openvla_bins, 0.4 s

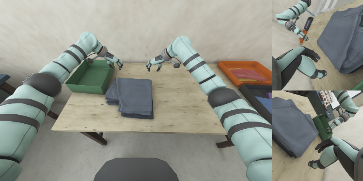R 113 -134 589, 3 42 91, -99 -8 7, 39, tips 13 13 105, 18 65 105, 3 65 105. L -135 -153 608, 2 42 91, -100 -8 6, 40, tips 13 -13 104, 18 -65 106, 4 -65 105. Base. Head 0 40. Camera 1319, 0 -63 -77

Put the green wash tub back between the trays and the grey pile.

125 129 124 128 128 128 125 128 128 128 128 128 128 128 128 128 125 130 125 128 128 128 126 128 128 128 128 128 128 128 128 128 89 161 128 128 128
